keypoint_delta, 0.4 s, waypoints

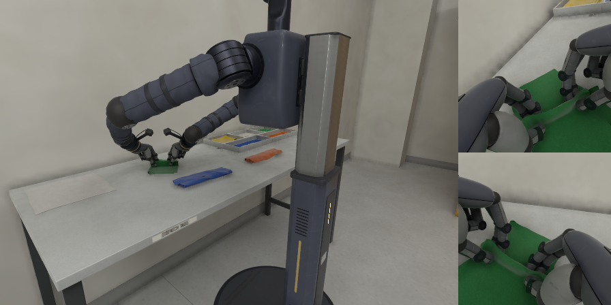R -276 395 1140, -40 92 -1, -31 -13 94, 1, tips 16 42 121, 23 59 124, 6 58 124, -10 43 56, -22 41 51. L -347 396 1128, 37 92 13, 4 12 -99, 1, tips 16 -42 122, 23 -58 124, 6 -58 124, -10 -42 56, -22 -42 51. Base. Camera 1211, 0 29 96, 100 0 0

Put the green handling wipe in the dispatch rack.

R500491501500499504503500496t500507497i499494498m500495498r500500500l500500500 L499490499499499505500500496t500491498i500506498m500506498r500500500l501501500 B500500500
